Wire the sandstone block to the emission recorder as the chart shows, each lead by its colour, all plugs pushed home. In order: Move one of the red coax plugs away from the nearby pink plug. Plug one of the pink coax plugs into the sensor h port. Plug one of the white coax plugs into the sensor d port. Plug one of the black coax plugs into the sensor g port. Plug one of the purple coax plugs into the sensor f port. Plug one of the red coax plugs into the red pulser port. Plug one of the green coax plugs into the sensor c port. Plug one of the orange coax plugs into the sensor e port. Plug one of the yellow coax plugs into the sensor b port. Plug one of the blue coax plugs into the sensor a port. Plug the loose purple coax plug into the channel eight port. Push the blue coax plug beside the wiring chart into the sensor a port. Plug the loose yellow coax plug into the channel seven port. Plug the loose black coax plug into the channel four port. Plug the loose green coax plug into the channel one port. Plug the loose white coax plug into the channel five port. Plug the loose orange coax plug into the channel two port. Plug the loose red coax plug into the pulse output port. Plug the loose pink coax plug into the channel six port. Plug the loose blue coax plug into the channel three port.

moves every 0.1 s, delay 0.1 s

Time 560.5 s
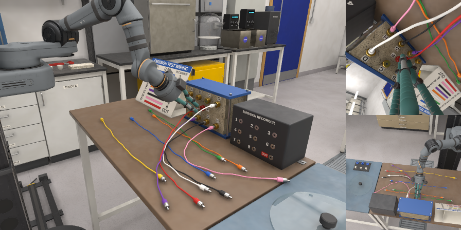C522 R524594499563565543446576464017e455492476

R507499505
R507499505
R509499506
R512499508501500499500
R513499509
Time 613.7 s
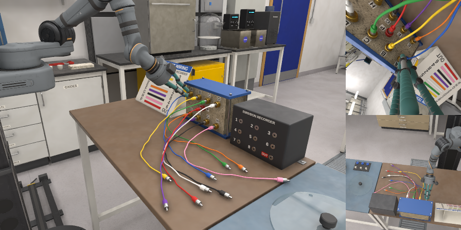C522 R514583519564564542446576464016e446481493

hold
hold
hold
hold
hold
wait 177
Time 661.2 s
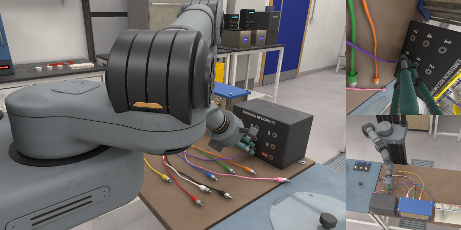C522 R568611441563565543478461590016e517507390

hold
hold
hold
hold
hold
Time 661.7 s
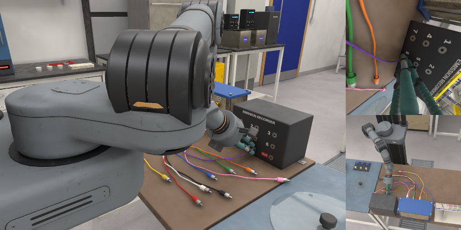C522 R568611441563565543478461590016e517507390

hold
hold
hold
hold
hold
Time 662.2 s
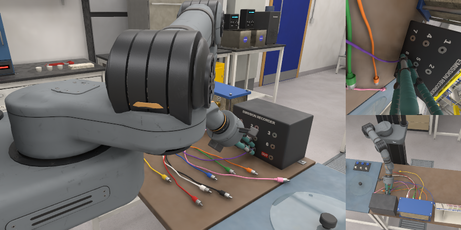C522 R568611441563565543478461590016e517507390

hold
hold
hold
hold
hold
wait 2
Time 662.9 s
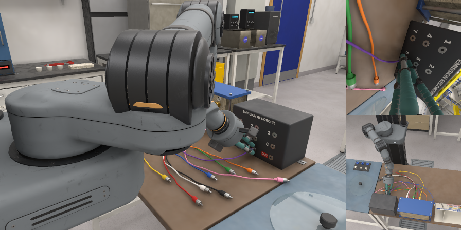C522 R568611441563565543478461590016e517507390

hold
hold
R500500499500500500515
R500500499500500500512
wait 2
R498497500
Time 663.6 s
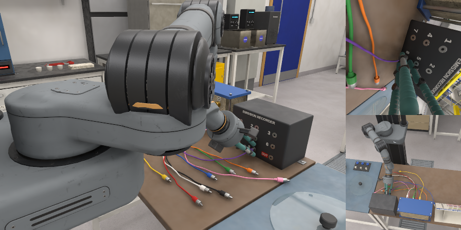C522 R568611441563565543478461590028e517507390

R494491498
R486481495
R477468492
R470458493
R467451497499499499500
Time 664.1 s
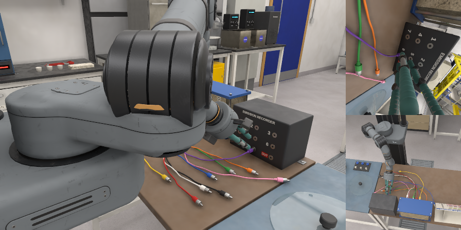C522 R557595438562565544478461589029e509494387

R466450503499498499500
R464453509500498500500
R461459517500498500500
R457466526499498500500
R454474533499497500500
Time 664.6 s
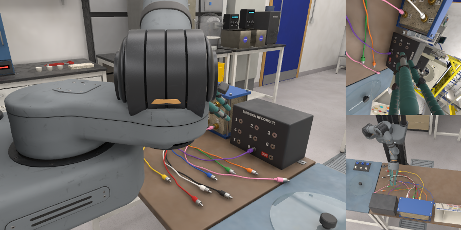C522 R539574444561565546474461588029e496474383

R455482538
R456488540500498499500
R457492542500497499500
R458496544500497500500
R460499545501497500500
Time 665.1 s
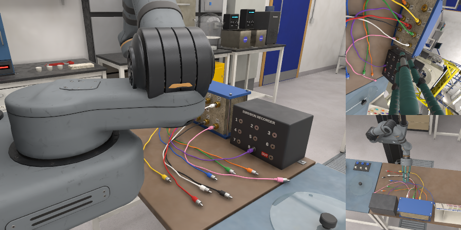C522 R515568465559565548470462588029e483473395

R461502547501497500500
R463505548501497500500
R466509549500497500500
R469513550500497500500e480528534
R473520550501497500500
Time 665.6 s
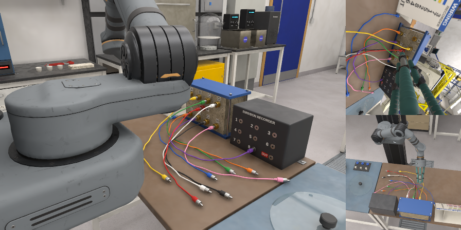C522 R495572491556565550466463586029e471484413

R480528546502497500500
R486535543502496500500
R492542539501496500500
R497543532501496500500
R501540524
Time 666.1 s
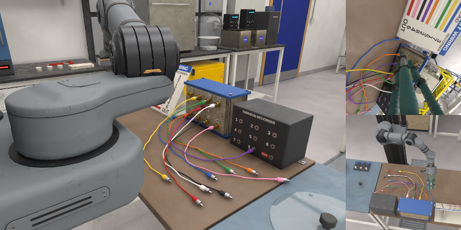C522 R488591513554565553462463585029e464506430

R503532516501497500500
R503521508
R502512504
hold
hold
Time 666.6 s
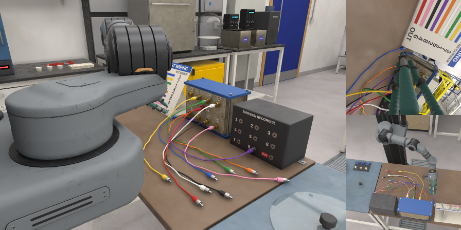C522 R489602517553565555460462584029e464516434

hold
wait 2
R501501500
hold
R501500500
hold
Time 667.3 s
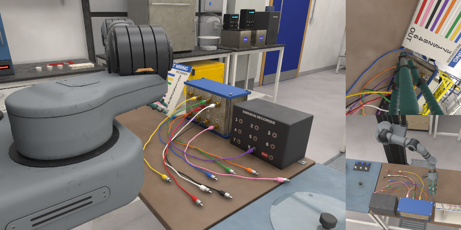C522 R489602517553565555460462583029e464516434

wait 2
R501502502500499500494
R503505505
R508509508500499500500
R509512511501498500500
R511514513501498500500
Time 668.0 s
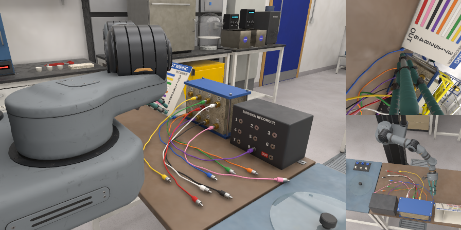C522 R491604520552565556459462583023e466520435

R511515515500498500500
R511515514500498500500
R509515512
R507515508
R503513504
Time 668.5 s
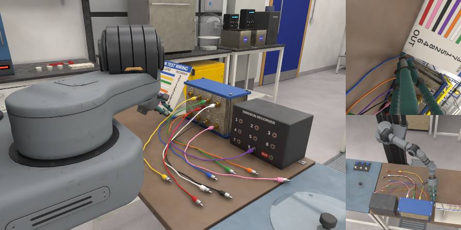C522 R497614527551565557457462582023e468530439

R500510502
R500506501501499500478
R500505500
R501506500
R500505502
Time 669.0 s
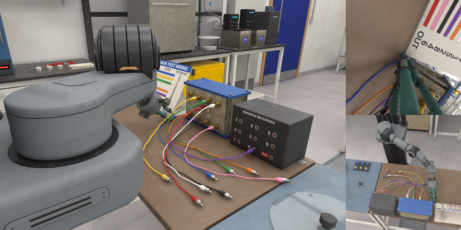C522 R498616527551564558456461581016e468533439

hold
hold
R500502501500500500500
hold
hold
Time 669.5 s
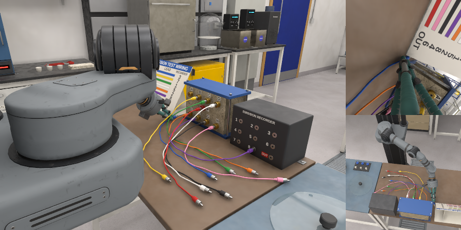C522 R497617527551564558456461581004e468534439

hold
R499500499
R498500496
R495499492
R493498489
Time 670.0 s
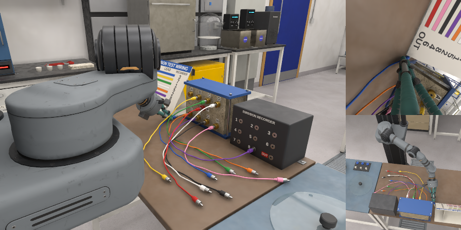C522 R497617527551564558456461581003e468533438

R491498487
R491499487
R491500489
R493500491
R495501493
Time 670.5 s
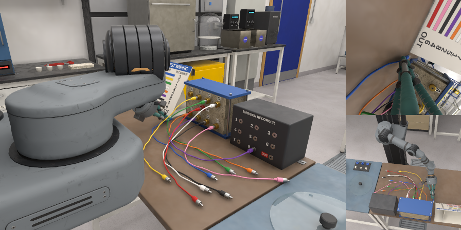C522 R492616520551564558456461581003e466530435

R497501496500500500514
R499501498500500500511
hold
R500500500
R500500500499500500514
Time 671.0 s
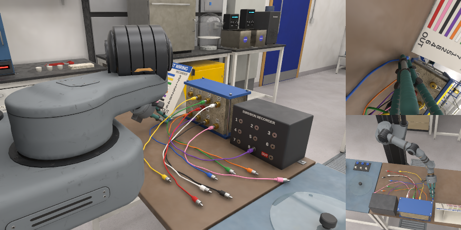C522 R491616519551564558456461581014e466529434

R500498500
R500495500
R500489501
R500485501
R500489500
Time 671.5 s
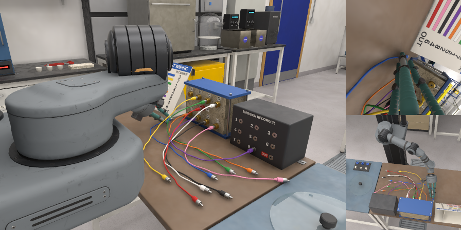C522 R491613519551564558456462581028e466525434

hold
hold
hold
hold
hold
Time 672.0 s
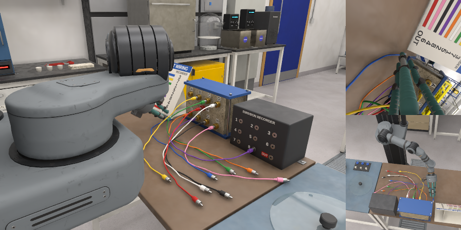C522 R491611519551564558456462581028e466524434

hold
hold
hold
hold
hold
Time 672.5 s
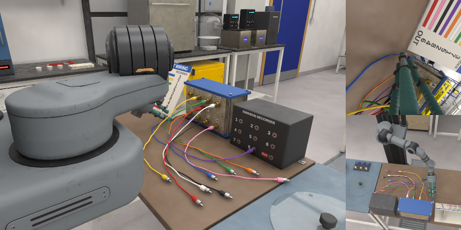C522 R491611519551564558456462581028e466524434

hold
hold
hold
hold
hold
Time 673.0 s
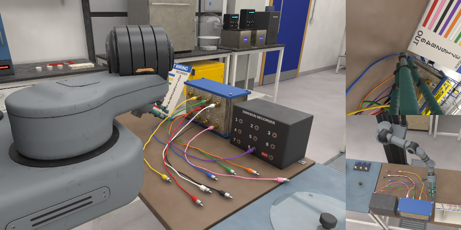C522 R491611519551564558456462581028e466524434

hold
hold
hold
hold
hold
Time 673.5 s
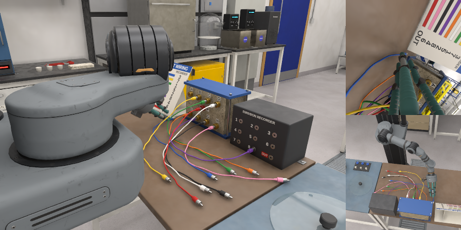C522 R491611519551564558456462581028e466524434

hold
R502500502500502500500
R504499505500504501500
R508499511500506501500
R511500514500507500500
R512502515500507500500
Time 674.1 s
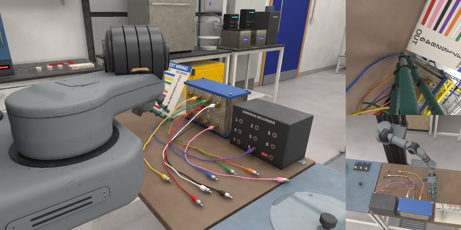C522 R493611522554565554462462584028e465527438

R511504514500506500500
R508509509500504499500
R503512504
R501510501501500500500
R501506500501500500472
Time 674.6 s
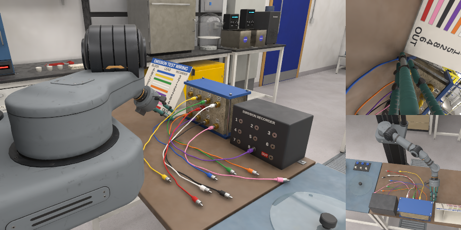C522 R497615527558565549468462587028e462535441

R501503500
R500504500
R500503501
hold
hold
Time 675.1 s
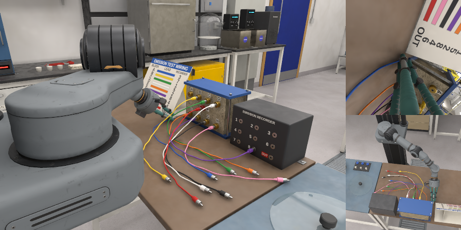C522 R498616527558564550469461587017e462536441

hold
hold
R501493499
R503481497
R507463493500502500500
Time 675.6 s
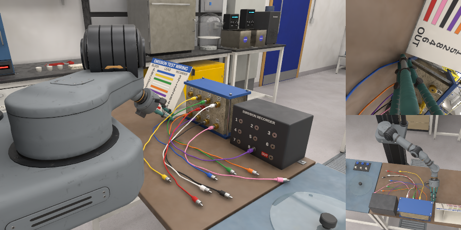C522 R498614526558564550468461587016e464532441

R511450487500504501500
R514443482499506501500
R517444480499507500500
R519454482499506499500
R520469485499504500500e514474489
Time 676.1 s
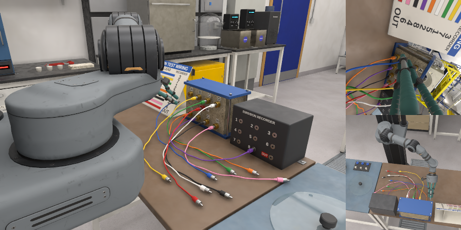C522 R504587519561564546475461588016e470506436

R516489491
R511503497
R505507501
hold
R499500500
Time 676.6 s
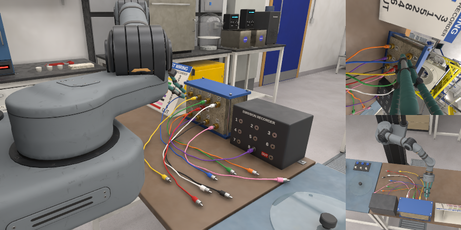C522 R510584516562565544477462589016e473504435

hold
hold
hold
hold
hold
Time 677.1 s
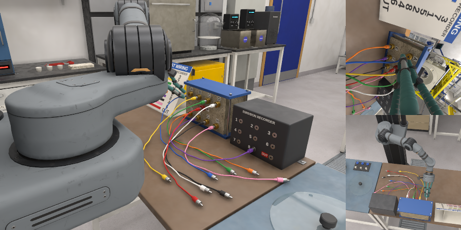C522 R510584516562565544477461589016e473504435

R503499502500500499500
R505498504
R506499505
R506500505500499500500
R507500505
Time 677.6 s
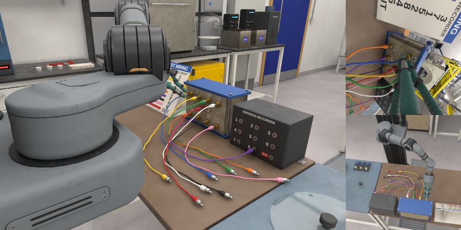C522 R512584517563564544477462589016e474505436

R509500505
R511500507
R513500508
R512500508
hold
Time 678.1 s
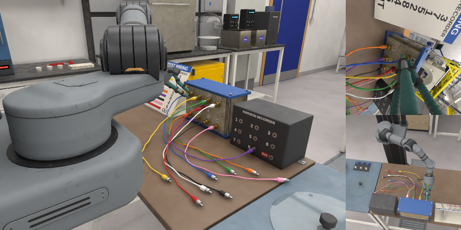C522 R514584519562565543477463590016e475506437

R504500503
R500500500
R499500499
hold
R500500499
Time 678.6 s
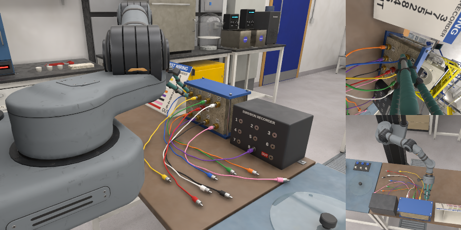C522 R514584519563564544476462589016e475505436

hold
R500500499500500500514
R500500499500500500512
hold
hold
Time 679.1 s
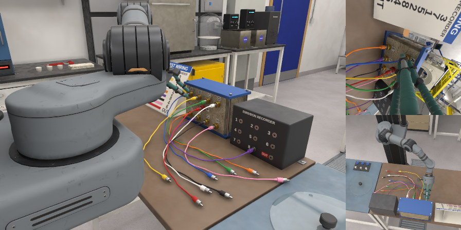C522 R514584518563564544476462589024e475505436

R499499500
R495495497
R490489492500501500500
R482481480500502500500
R474477468500505500500
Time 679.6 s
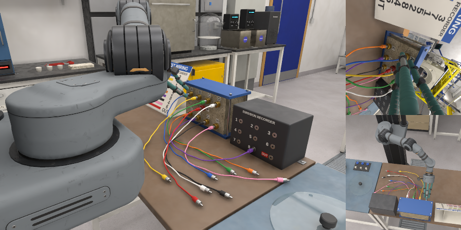C522 R511580516563564544477461589029e473500433

R471482457500512500500
R471490450499519500500
R475499446499524500500
R480505443499526500500
R485510441499527500500
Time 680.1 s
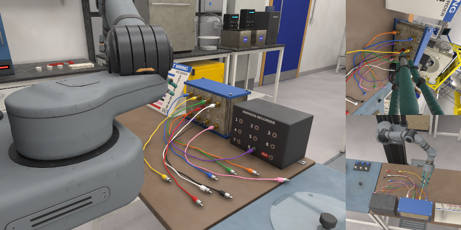C522 R497574491572564525503461592029e460492428

R488514440499527500500
R489518442499527499500
R490520444499527500500
R492522444499527500500
R493522443499527500500e502515502
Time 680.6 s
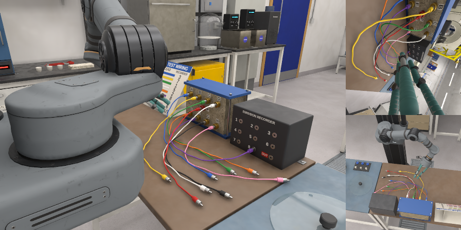C522 R491583461576564489545461580029e454497429

R494525443499527500500e507516500
R494528444499527501500
R495531448499527501500
R495531453500526501500
R497529460500523501500
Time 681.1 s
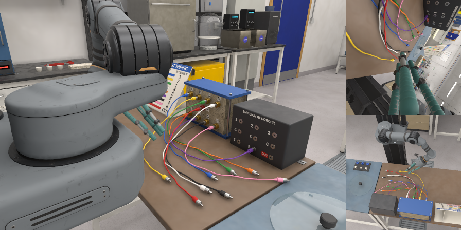C522 R488599429560564452579461547029e459507430

R499525468500520501500
R501519480500513501500
R502512490500506501500
R501506497
R500502499
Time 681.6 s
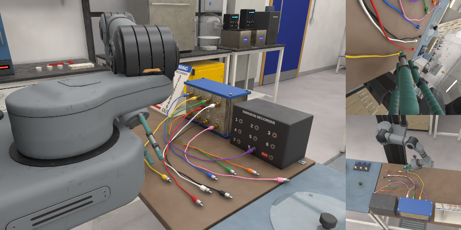C522 R489607419549564441587461530029e464513430

hold
hold
R502501498
R504502495
R508503489500499500500
